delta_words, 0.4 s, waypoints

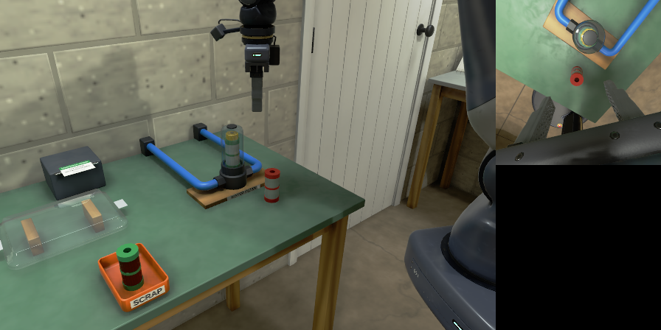R 19 262 801, 0 100 0, 4 0 100, 70. Base. Camera 1305, 0 47 89, 100 1 0

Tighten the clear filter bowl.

done
